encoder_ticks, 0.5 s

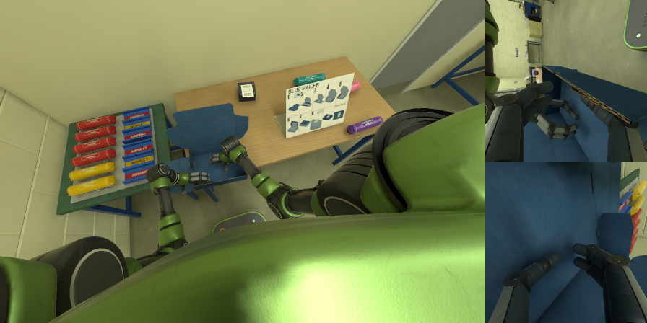R joints -21 4 85 2 -87 -49, 495 19 27, 24 64 -73, 24 69 68, 18, tips 0 -17 144, 12 18 146, -12 18 146. L joints 6 -6 97 24 -97 -104, 389 86 82, -15 -89 -43, 7 42 -91, 40, tips 0 29 145, 12 -28 146, -12 -28 146. Torso joints 710. Base. Camera 86 -17 893, 39 -12 -91, -30 -95 0
1809,2096,3014,2071,1060,1486,18,0,-17,144,12,18,146,-12,18,146,2115,1978,3147,2322,946,866,40,0,29,145,12,-28,146,-12,-28,146,710,0,0,2048

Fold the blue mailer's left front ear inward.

1810,2097,2997,2071,1072,1484,46,0,-45,149,12,19,146,-12,18,146,2159,2001,3119,2327,965,900,40,0,29,145,12,-28,146,-12,-28,146,709,0,0,2048
